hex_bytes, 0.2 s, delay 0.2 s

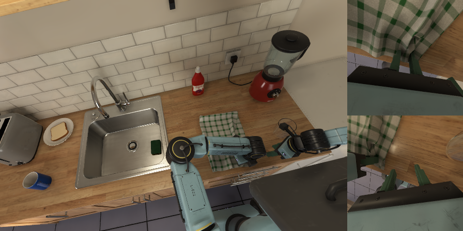R 372 802 260, -31 94 15, 76 15 63, 50. L 242 846 225, 2 100 1, 95 -3 30, 23. Camera 1773, -11 85 52, 99 13 0

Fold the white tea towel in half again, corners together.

8008008008008008008C4800800800800800800B49
